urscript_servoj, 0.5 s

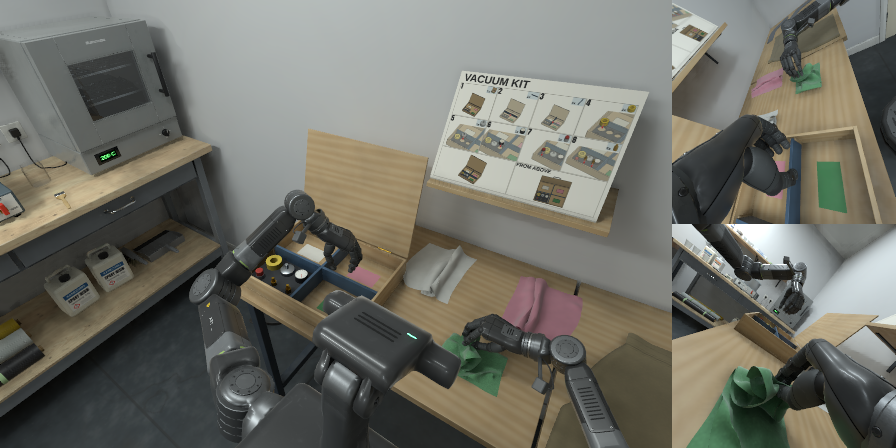R joints 68 33 -56 77 129 -60 -71, 546 -32 62, -1 61 -79, 0 79 61, 0, tips 11 37 124, 21 50 125, 4 52 126, -13 49 123, -28 49 109. L joints 83 64 -45 91 105 -90 -33, 498 328 183, -1 0 -100, -47 88 0, 31, tips 15 -23 124, 21 -70 125, 4 -70 126, -13 -71 122, -27 -72 109. Torso joints 188. Base. Camera -95 -133 903, 62 50 -60, 59 -81 -6
servoj([1.1848, 0.5816, -0.9859, 1.3496, 2.2448, -1.0499, -1.2376]) # right
rq_move(255) # right
set_thumb([0.011, 0.037, 0.124]) # right
set_index([0.021, 0.050, 0.125]) # right
set_middle([0.004, 0.052, 0.126]) # right
set_ring([-0.013, 0.049, 0.123]) # right
set_little([-0.028, 0.049, 0.109]) # right
servoj([1.4515, 1.1086, -0.7920, 1.5907, 1.8304, -1.5746, -0.5685]) # left
rq_move(171) # left
set_thumb([0.015, -0.023, 0.124]) # left
set_index([0.021, -0.070, 0.125]) # left
set_middle([0.004, -0.070, 0.126]) # left
set_ring([-0.013, -0.071, 0.122]) # left
set_little([-0.027, -0.072, 0.109]) # left
set_torso([0.188])
set_base([0.000, 0.000, 0.0000])

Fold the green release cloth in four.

servoj([1.1300, 0.5913, -0.9449, 1.3209, 2.2836, -1.0802, -1.3130]) # right
set_thumb([0.018, 0.061, 0.115]) # right
set_index([0.020, 0.036, 0.120]) # right
set_middle([0.004, 0.045, 0.123]) # right
set_ring([-0.013, 0.047, 0.122]) # right
set_index([0.021, -0.071, 0.126]) # left
set_middle([0.004, -0.069, 0.125]) # left
set_ring([-0.012, -0.071, 0.121]) # left
set_little([-0.027, -0.073, 0.109]) # left
set_base([0.000, 0.000, 0.0005])
